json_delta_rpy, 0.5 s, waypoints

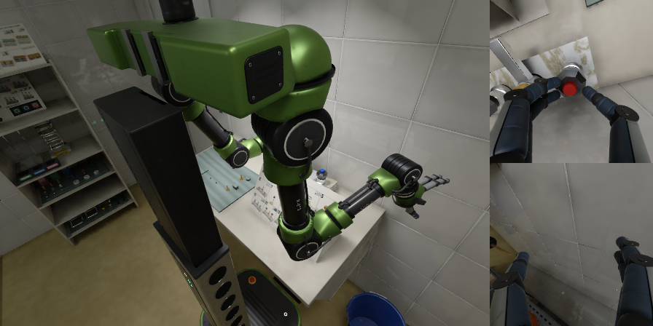R 539 -436 294, 78 -37 -50, 51 -9 86, 126, tips 0 -75 146, 12 74 147, -12 74 147. L 602 200 156, -2 -5 -100, 42 91 -5, 32, tips 0 25 145, 12 -24 146, -12 -24 146. Base. Camera -224 -471 939, 48 63 -61, 73 -67 -12

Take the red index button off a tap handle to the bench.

{"right": {"position": {"x": -0.1, "y": -0.1, "z": 0.1}, "thumb": {"thumb_x": 0.0, "thumb_y": 0.1, "thumb_z": 0.0}, "index": {"index_x": 0.0, "index_y": -0.1, "index_z": 0.0}, "middle": {"middle_x": 0.0, "middle_y": -0.1, "middle_z": 0.0}}, "left": {"position": {"x": 0.2, "y": 0.1, "z": 0.1}, "grip": 0.14, "thumb": {"thumb_x": 0.0, "thumb_y": -8.4, "thumb_z": 0.0}, "index": {"index_x": 0.0, "index_y": 7.8, "index_z": 0.0}, "middle": {"middle_x": 0.0, "middle_y": 7.8, "middle_z": 0.0}}, "base": {"forward": 0.1, "left": -0.1, "turn_left": 0.0}}
